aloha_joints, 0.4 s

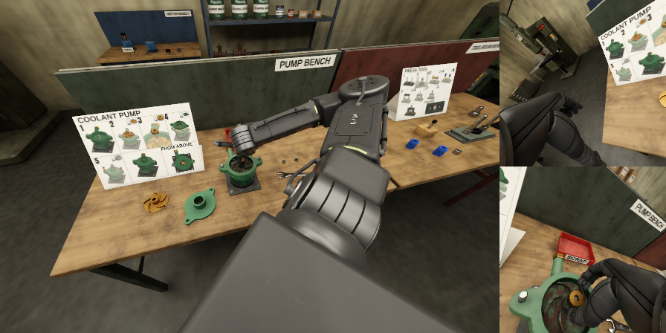R joints 11 97 -32 134 42 -81 125, 386 -431 140, 15 5 -99, 35 -94 1, 38, tips 12 14 104, 20 64 105, 6 64 105, -8 34 56, -18 33 50. L joints 104 37 -91 105 69 -80 69, 559 102 305, 0 0 -100, -100 0 0, 81, tips 13 10 103, 18 -89 104, 3 -90 105, -11 -90 102, -24 -88 86. Torso joints 749. Base. Head -56 48. Camera 98 -67 598, 38 -56 -74, -83 -56 0
[1.824, 0.651, -1.591, 1.826, 1.198, -1.405, 1.209, 1.00, 0.013, 0.010, 0.103, 0.018, -0.089, 0.104, 0.003, -0.090, 0.105, -0.011, -0.090, 0.102, -0.024, -0.088, 0.086, 0.194, 1.689, -0.555, 2.331, 0.734, -1.410, 2.184, 0.47, 0.012, 0.014, 0.104, 0.020, 0.064, 0.105, 0.006, 0.064, 0.105, -0.008, 0.034, 0.056, -0.018, 0.033, 0.050, 0.749, 0.000, 0.000, 0.000, -0.970, 0.830]

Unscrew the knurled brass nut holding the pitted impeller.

[1.823, 0.652, -1.592, 1.827, 1.197, -1.404, 1.210, 1.00, 0.013, 0.010, 0.103, 0.018, -0.089, 0.104, 0.003, -0.090, 0.105, -0.011, -0.090, 0.102, -0.024, -0.088, 0.086, 0.022, 1.697, -0.431, 2.325, 0.709, -1.388, 2.239, 0.35, 0.013, 0.019, 0.104, 0.020, 0.060, 0.105, 0.006, 0.059, 0.105, -0.008, 0.034, 0.056, -0.018, 0.033, 0.051, 0.750, 0.000, 0.000, 0.000, -0.969, 0.830]
